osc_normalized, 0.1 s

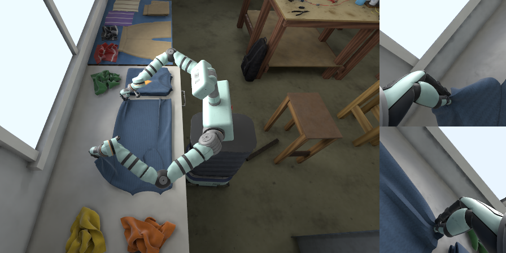R 703 -185 840, 16 1 -99, 98 10 16, 0, tips 13 29 105, 18 42 105, 3 41 106. L 725 295 933, 16 0 -99, -99 5 -16, 0, tips 13 -31 105, 18 -41 105, 4 -39 106. Base. Camera 271 700 1932, -4 -53 -85, -100 -3 6

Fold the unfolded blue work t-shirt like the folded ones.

[-0.004, 0.001, 0.011, 0.007, -0.010, 0.000, 1.00, 0.000, 0.000, 0.000, 0.000, 0.000, 0.000, 0.000, 0.000, 0.000, -0.049, -0.005, 0.046, 0.005, -0.015, 0.021, 1.00, 0.000, 0.000, 0.000, 0.000, 0.000, 0.000, 0.000, 0.000, 0.000, 0.000, 0.000, 0.000]
